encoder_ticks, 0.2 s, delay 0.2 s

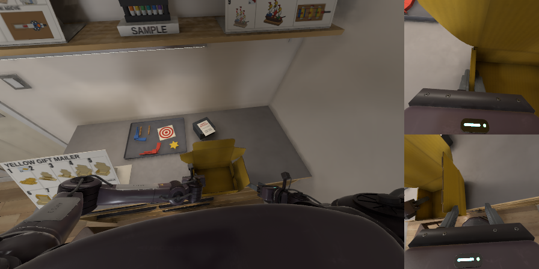R joints 35 89 -119 120 32 -10 -89, 268 -298 903, 59 30 -75, -6 -91 -41, 62. L joints 42 23 -108 95 3 -70 -78, 379 -4 839, 58 -2 -82, -5 -100 -1, 9. Torso joints 888. Base. Head -9 54. Camera 125 -13 1589, 57 -9 -81, -15 -99 0
2441,3056,693,3418,2413,1933,1033,62,2526,2308,818,3128,2079,1254,1156,9,888,0,0,2048,1950,2667

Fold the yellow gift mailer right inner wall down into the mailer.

2480,3084,741,3457,2326,1900,1055,58,2530,2305,810,3128,2083,1252,1155,6,888,0,0,2048,1950,2667
